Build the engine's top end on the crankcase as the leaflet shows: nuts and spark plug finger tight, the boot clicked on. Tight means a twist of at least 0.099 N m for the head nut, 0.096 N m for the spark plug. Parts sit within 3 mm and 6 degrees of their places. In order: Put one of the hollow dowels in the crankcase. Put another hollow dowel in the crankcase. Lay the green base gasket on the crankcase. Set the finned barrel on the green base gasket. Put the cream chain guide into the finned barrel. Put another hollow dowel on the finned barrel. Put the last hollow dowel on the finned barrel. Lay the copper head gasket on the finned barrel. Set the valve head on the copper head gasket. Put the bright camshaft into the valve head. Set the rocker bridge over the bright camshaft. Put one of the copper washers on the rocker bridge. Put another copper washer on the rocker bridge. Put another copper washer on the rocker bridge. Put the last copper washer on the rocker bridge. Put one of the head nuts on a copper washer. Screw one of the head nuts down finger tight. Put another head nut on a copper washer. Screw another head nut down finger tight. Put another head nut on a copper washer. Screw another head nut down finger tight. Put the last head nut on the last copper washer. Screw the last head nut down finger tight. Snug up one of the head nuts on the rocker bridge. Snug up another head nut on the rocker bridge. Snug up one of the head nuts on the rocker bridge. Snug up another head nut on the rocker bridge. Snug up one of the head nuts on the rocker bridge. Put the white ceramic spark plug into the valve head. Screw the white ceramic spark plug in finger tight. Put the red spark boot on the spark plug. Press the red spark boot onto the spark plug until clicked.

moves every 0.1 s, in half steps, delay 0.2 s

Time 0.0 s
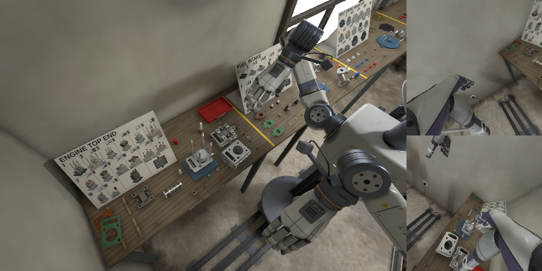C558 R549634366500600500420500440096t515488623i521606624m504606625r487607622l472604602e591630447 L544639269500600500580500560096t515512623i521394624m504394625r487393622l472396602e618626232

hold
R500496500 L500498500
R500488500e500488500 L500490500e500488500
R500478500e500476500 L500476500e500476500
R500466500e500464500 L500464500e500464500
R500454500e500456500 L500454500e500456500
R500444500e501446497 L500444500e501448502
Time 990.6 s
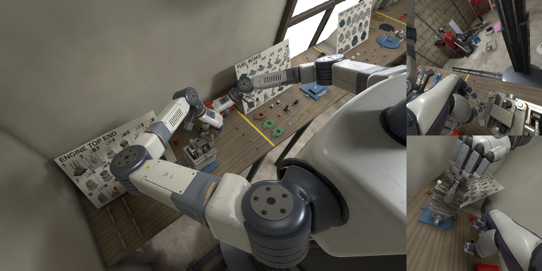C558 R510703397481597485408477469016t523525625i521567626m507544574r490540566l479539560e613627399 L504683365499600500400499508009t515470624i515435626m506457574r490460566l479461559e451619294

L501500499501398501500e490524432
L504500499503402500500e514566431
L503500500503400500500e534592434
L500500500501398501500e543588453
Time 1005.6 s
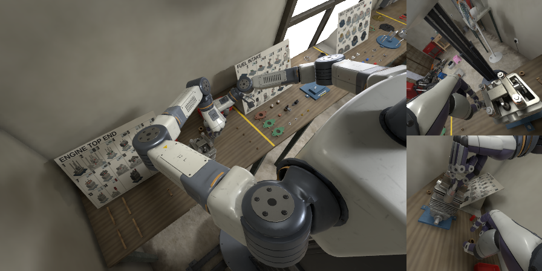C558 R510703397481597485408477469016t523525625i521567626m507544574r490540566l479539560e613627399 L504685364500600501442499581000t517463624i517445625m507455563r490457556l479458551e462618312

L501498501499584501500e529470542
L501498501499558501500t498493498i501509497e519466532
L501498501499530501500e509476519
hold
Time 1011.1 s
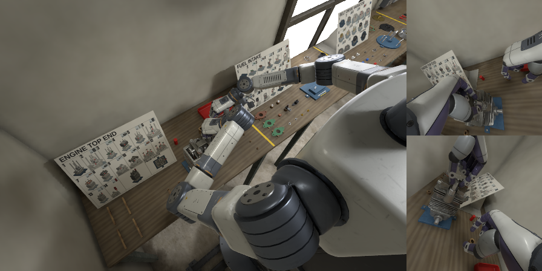C558 R510703397481597485408477469016t523525625i521567626m507544574r490540566l479539560e613627399 L503685364500600500591500458004t515467624i516440626m506457574r490460566l479461560e481656286

Li500506500
Lt500494499i500505498m500500499
L501502499t500489497i501509496m500500497r500500497l500500497
Li502508496l501500497
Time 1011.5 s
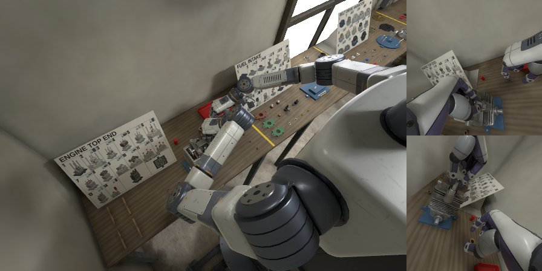C558 R510703397481597485408477469016t523525625i521567626m507544574r490540566l479539560e613627399 L503685364500600500591500458002t515467625i517444627m506457574r490460566l479461560e481656286

Lt501489497m500500497r500500497
Lt501490497m500500497r500500497l501499497
Lt501492497m500500497
Lm500500497r500500497l500500498
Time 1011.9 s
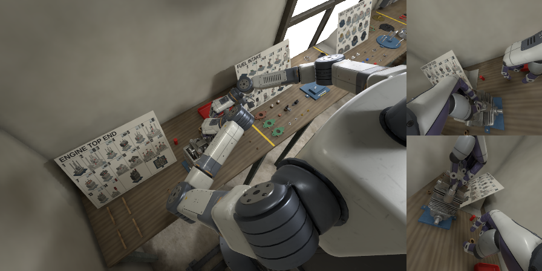C558 R510703397481597485408477469016t523525625i521567626m507544574r490540566l479539560e613627399 L503685364500600500591500458000t515465624i517445626m506456571r490460563l479461557e481656286

Lt500493498m500500497r500499497l500500498
hold
L500498500500504500500t500492498m500500497r500499497l500499498
L500498500500520500500
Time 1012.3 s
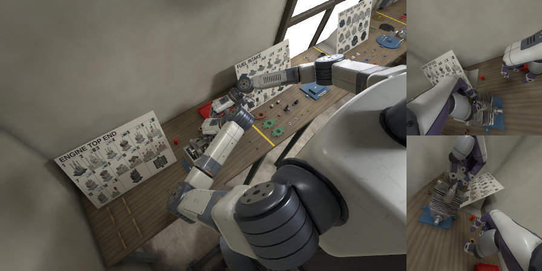C558 R510703397481597485408477469016t523525625i521567626m507544574r490540566l479539560e613627399 L503685364500600500591500458000t516465624i517444626m506456567r490459559l479460553e481656286

L500500500500542500500
L499500501500572500500i501510497m500499498r499499499l500499499e432470460
L499502501500594500500t500495499i500507498m500499499e413454450
L497500500501604499500t500494498i500507497m500499500r500499500l500499500e408442447
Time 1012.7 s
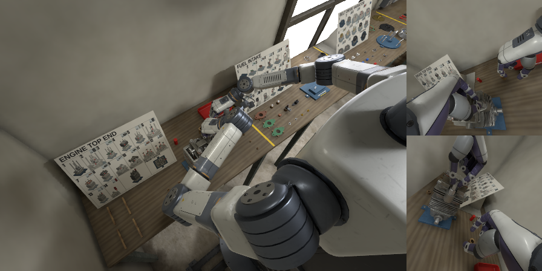C558 R510703397481597485408477469016t523525625i521567626m507544574r490540566l479539560e613627399 L503685364500600500582500443000t516465624i517445626m506456564r490459557l479459552e478655284

L500500500500606497500t500492498i501508497e413436450
L499500501500606497500t499491497e420430460
L499500501501608499500m500500499e427424476
L499502501501606499500e437420492
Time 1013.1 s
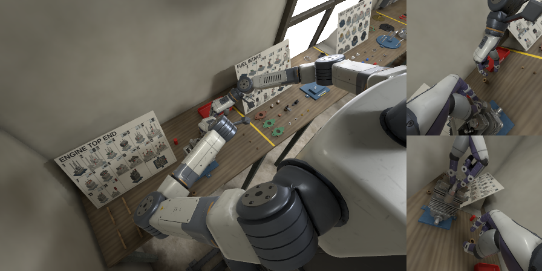C558 R510703397481597485408477469016t523525625i521567626m507544574r490540566l479539560e613627399 L503685364499600499528500404000t517465624i516445625m506455564r490458557l479458552e462645275

L499502501500606500500r499499499l500500499e447420512
L497500503499600499500e458422529
L496500504500596497500t496493498i501508497e469432540
L494500506500592497500
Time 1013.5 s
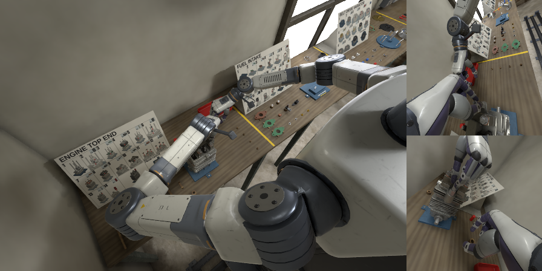C558 R510703397481597486408477468016t523525625i521567626m507544574r490540566l479539560e613627399 L504685364499600499460499408000t518464624i516446625m506455563r490457556l478458551e450631273

L496500504501596499500
L496500504501598499500
L494500506500604497500t492494498
L496500507499606499500
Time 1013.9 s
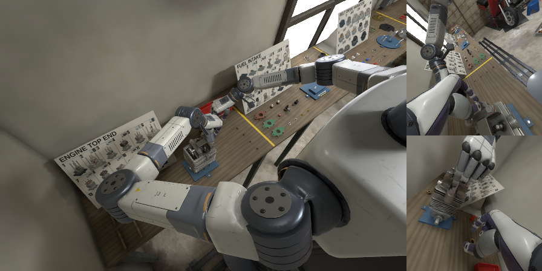C558 R510703396481597486408477468016t523525625i521567626m507544574r490540566l479539560e612627399 L504685363499600500414499448000t520463624i516447625m506455563r489457556l478458551e446621281

L497498508500608500500
L498498510500608500500t495496499
L498498510500608500500e549484594
L498498510500608500500e552476592
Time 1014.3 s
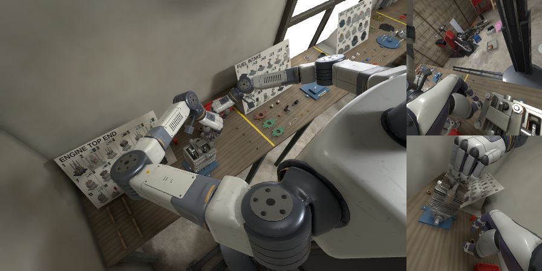C558 R510703396481597486408477468016t523525625i521567626m507544574r490540566l479539560e612627399 L504685363500600500401499514000t521460623i516447625m506455563r489457556l478458551e452621295

L500498508500608500500e552466589
L500498508500596500500e548470573
L503498509499576501500e538478555
L503498509499548501500
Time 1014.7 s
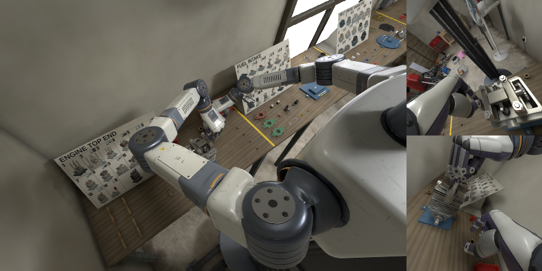C558 R510703396481597486408477468016t523525625i521567626m507544574r490540566l479539560e612627399 L503685363500600500433500575000t523457622i516446625m506455563r489457556l478458551e460617310

L504498507499524501500
L505496509500508500500
hold
hold
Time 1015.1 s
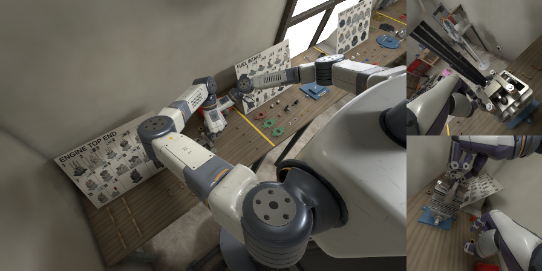C558 R510703396481597486408477468016t523525625i521567626m507544574r490540566l479539560e613627399 L503685363500600500457500590000t523455622i516447625m506455563r489457556l478458551e465615317

L505498509500530500500
L505498509500558500500
L505498509500578500500
L507498510500576500500e528480532
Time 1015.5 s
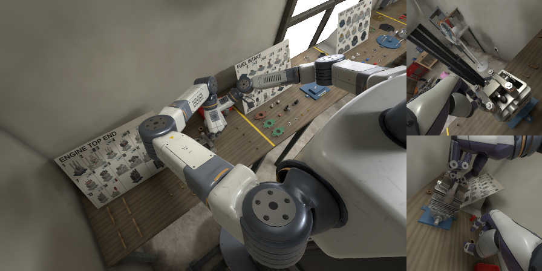C558 R510703396481597486408477468016t523525625i521567626m507544574r490540566l479539560e613627399 L503685363500600500461500592000t523455622i516447625m506455563r489457556l478458551e466615318

L508498509500552500500
L510498507501526501500
hold
hold
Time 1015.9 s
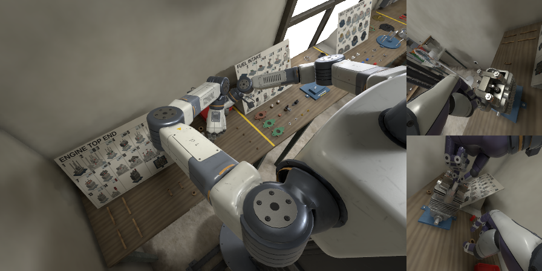C558 R510703396481597486408477468016t523525625i521567626m507544574r490540566l479539560e613627399 L502685363500600499507501600000t523453621i516447625m506455563r489457556l478458551e470612323

L510498507
L508498506i501506498r500500501l500500501
L507496504t493508502i500500499m500501505r500500503l501501503
L507494504t492513503i499494501m500503507r501504506l501502507
L507492504t493515503i499491501m500501506r501503508l500502504
L508490503500496500500t492514503i499491501
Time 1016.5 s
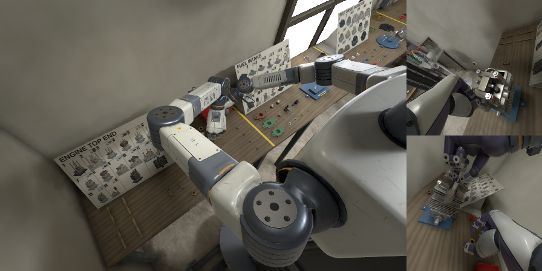C558 R510703397481597486408477468016t523525625i521567626m507544574r490540566l479539560e613627399 L502685363499600500508500600000t523454621i516446625m506455564r489457557l478459552e470612324

L507490499500488500500t493509501i499496500m500500502l500500502
L501492499499478501500t498503500m500500502r500500502
L500496500498472504500t501499500m500500502
L501498501498466507500m500500502l500500502
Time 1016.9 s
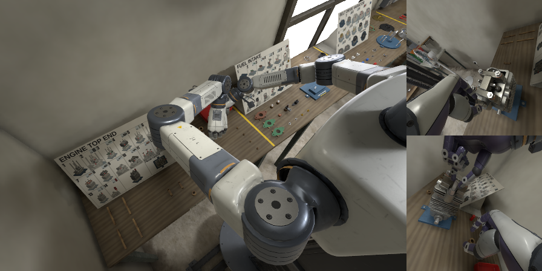C558 R511703397481597485408477469016t523525625i521567626m507544574r490540566l479539560e613627399 L504683364499600500505500600008t514470625i515437626m506457570r490460565l478461556e470611324

L503500503498462510500t501498500m500500502
L504500502498468507500
L501500501500482506500
hold
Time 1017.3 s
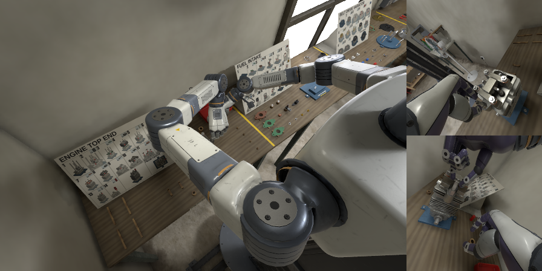C558 R510703397481597485408477469016t523525625i521567626m507544574r490540566l479539560e613627399 L503683363496600499484501599007t515469625i515437626m506457573r490460566l478461559e469612323

L500500500
hold
hold
hold
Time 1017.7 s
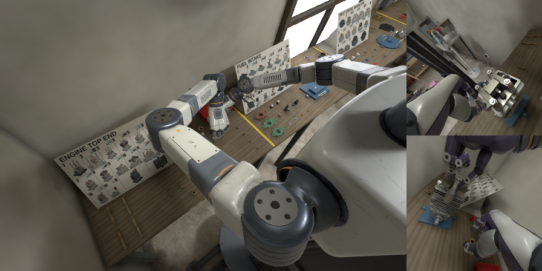C558 R510703397481597485408477469016t523525625i521567626m507544574r490540566l479539560e613627399 L504683364493600498476500597007t515469625i515438626m506457574r490460566l478461560e469613322

L501500501500486503500t500505500i500495500
L501500501498472507500
L501504501496462510500e503502500
L501506504494462511500
L503508506493462513500
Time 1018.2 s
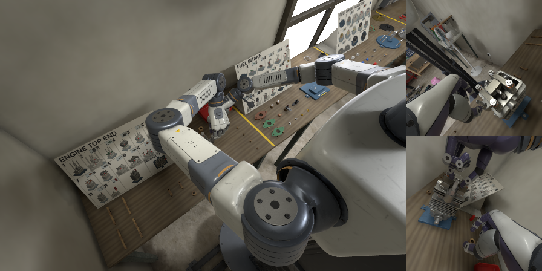C558 R510703397481597485408477469016t523525625i521567626m507544574r490540566l479539560e613627399 L504683364492600497469500595012t515472625i515434625m506457574r490460566l478461560e469613322

L504510504491462511500
L504510504491462511500
L501510504491462511500
L503510506490462513500
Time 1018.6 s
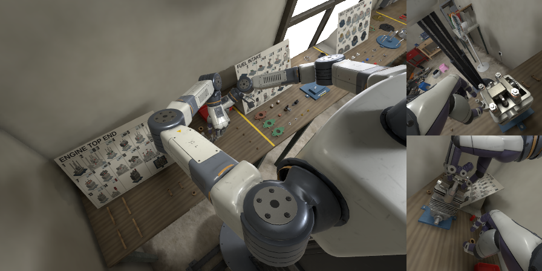C558 R510703397481597485408477469016t523525625i521567626m507544574r490540566l479539560e612627398 L504684364486598489446501584014t515474625i515433626m506457574r490460566l478461560e471614322

L503512506491462511500
L501512504493462510500
L498514504496462507500e492506491
L497514503497460503500e483506485
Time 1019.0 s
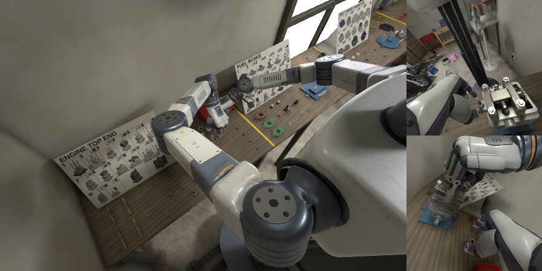C558 R510703397481597485408477469016t523525625i521567626m507544574r490540566l479539560e612627398 L505686365482596479426501568014t515474625i515433626m506457574r490460566l478461560e473617323

L496516501500460500500e481508480
L496516501500462500500e478512474
L496518501500464500500e481512474
L497516500500472500500
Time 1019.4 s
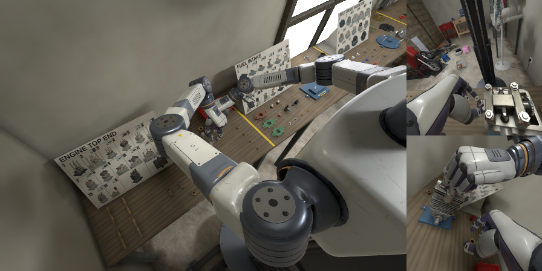C558 R510703397481597485408477469016t523525625i521567626m507544574r490540566l479539560e613627399 L504689365486595472411500546014t515474625i515433626m506457574r490460566l478461560e470618321

L496510501501480499500
L500506500503490500500
L500504500501494501500
L501504499500498500500
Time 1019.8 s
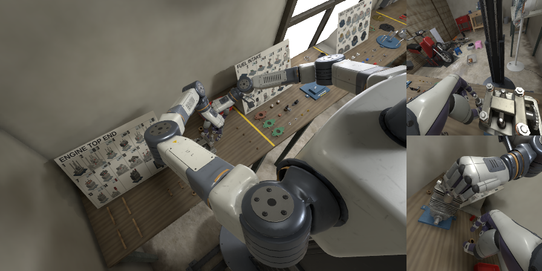C558 R510703397481597486408477469016t523525625i521567626m507544574r490540566l479539560e613627399 L504692365491595470404500528014t515474625i515433626m506457574r490460566l478461560e468620317

hold
hold
hold
Lt502500500i504501500
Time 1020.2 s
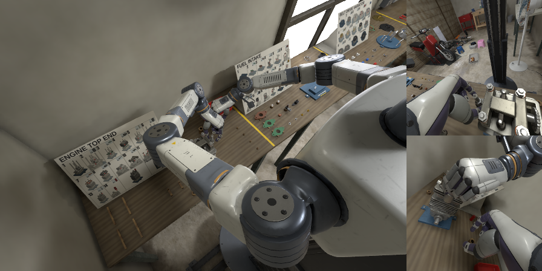C558 R510703397481597485408477469016t523525625i521567626m507544574r490540566l479539560e613627399 L504692365492595470403500526014t515474625i516432626m507457574r491460566l478461560e467621316

hold
Li504500500
Li502500500
Lt501501500
hold
